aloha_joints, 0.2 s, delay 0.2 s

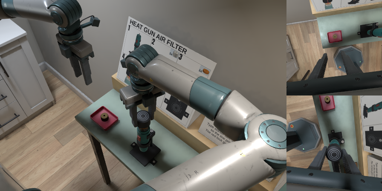R joints 94 34 -90 119 -86 90 -157, 509 -121 249, 0 0 -100, 88 -47 0, 51. L joints 94 36 -81 119 98 -99 75, 509 140 302, 0 0 -100, -15 -99 0, 48. Torso joints 763. Camera 125 -387 923, 53 37 -76, 57 -82 0
[1.638, 0.631, -1.407, 2.072, 1.716, -1.720, 1.307, 0.37, 1.646, 0.599, -1.573, 2.083, -1.503, 1.573, -2.740, 0.40, 0.763]

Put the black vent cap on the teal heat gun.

[1.638, 0.628, -1.408, 2.072, 1.716, -1.720, 1.309, 0.37, 1.641, 0.605, -1.575, 2.082, -1.509, 1.571, -2.747, 0.32, 0.763]
